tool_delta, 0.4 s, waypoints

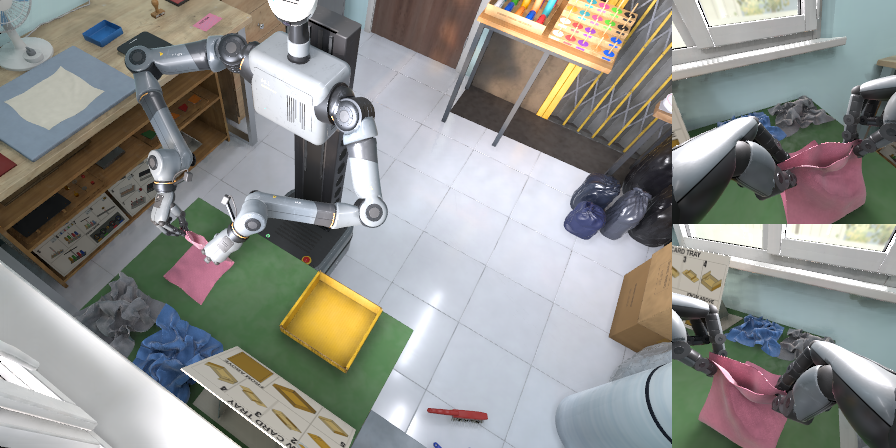R -393 1134 666, 41 89 -20, -50 4 -86, 0, tips 17 34 124, 24 49 124, 6 47 124, -14 43 56. L -292 1132 599, -36 89 28, 57 -3 82, 0, tips 17 -33 124, 24 -49 124, 6 -47 124, -14 -43 57. Base. Camera 1274, 7 84 53, 100 -8 0

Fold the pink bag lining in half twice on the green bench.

R500498499499500500500t501511497i499493498m500496498r500499500 L500502500501500500500t500488497i500506498m500505498r500500500 B500500501
